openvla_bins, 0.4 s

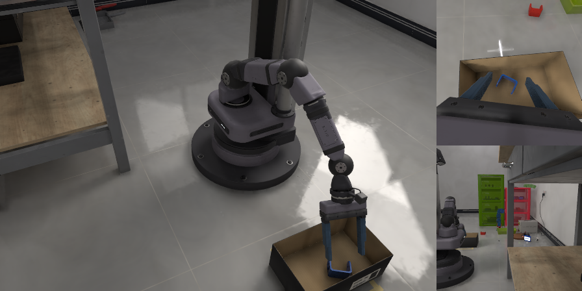R 386 327 1091, 10 99 14, -98 11 -13, 95. Camera 1073, 0 -76 -66

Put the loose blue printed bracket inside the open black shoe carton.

125 78 105 128 128 128 188
